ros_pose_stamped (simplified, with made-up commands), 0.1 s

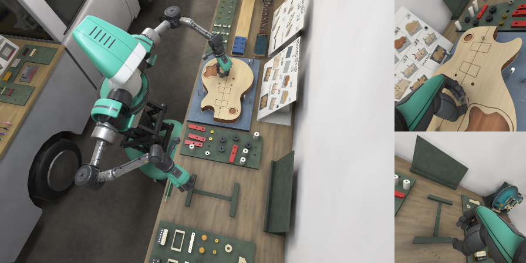R 454 -417 206, -1 1 -100, 91 -42 -1, 28, tips 15 25 124, 21 68 125, 4 69 125, -12 69 122, -27 71 109. L 488 283 92, -23 12 -97, -83 49 26, 14, tips 15 -31 124, 24 -62 126, 6 -59 125, -10 -43 56, -22 -42 51. Base. Camera 656 -664 1303, -16 40 -90, 97 22 -8
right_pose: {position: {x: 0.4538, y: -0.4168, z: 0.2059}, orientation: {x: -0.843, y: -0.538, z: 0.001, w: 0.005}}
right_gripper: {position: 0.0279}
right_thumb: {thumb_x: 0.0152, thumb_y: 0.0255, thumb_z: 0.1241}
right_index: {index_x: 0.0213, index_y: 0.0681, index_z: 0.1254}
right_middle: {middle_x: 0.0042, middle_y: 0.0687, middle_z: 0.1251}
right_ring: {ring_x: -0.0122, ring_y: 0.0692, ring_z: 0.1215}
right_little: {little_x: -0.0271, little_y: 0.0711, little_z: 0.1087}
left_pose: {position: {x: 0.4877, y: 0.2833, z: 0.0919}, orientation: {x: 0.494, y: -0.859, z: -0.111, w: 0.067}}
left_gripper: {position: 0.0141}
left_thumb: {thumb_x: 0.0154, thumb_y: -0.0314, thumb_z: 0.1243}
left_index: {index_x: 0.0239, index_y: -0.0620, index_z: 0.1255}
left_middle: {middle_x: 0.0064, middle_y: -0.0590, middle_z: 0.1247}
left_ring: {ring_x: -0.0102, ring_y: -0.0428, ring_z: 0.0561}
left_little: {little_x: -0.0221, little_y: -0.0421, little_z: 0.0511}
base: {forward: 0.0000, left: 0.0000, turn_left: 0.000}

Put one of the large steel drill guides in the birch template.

right_pose: {position: {x: 0.4533, y: -0.4164, z: 0.2064}, orientation: {x: -0.843, y: -0.538, z: 0.000, w: 0.005}}
right_gripper: {position: 0.0281}
right_thumb: {thumb_x: 0.0152, thumb_y: 0.0254, thumb_z: 0.1249}
right_index: {index_x: 0.0205, index_y: 0.0682, index_z: 0.1254}
right_middle: {middle_x: 0.0044, middle_y: 0.0688, middle_z: 0.1249}
right_ring: {ring_x: -0.0122, ring_y: 0.0698, ring_z: 0.1216}
right_little: {little_x: -0.0276, little_y: 0.0716, little_z: 0.1087}
left_pose: {position: {x: 0.4882, y: 0.2827, z: 0.0847}, orientation: {x: 0.494, y: -0.858, z: -0.120, w: 0.067}}
left_gripper: {position: 0.0003}
left_thumb: {thumb_x: 0.0169, thumb_y: -0.0412, thumb_z: 0.1218}
left_index: {index_x: 0.0222, index_y: -0.0550, index_z: 0.1235}
left_middle: {middle_x: 0.0056, middle_y: -0.0569, middle_z: 0.1246}
left_ring: {ring_x: -0.0104, ring_y: -0.0422, ring_z: 0.0562}
left_little: {little_x: -0.0218, little_y: -0.0421, little_z: 0.0512}
base: {forward: 0.0000, left: 0.0001, turn_left: 0.000}
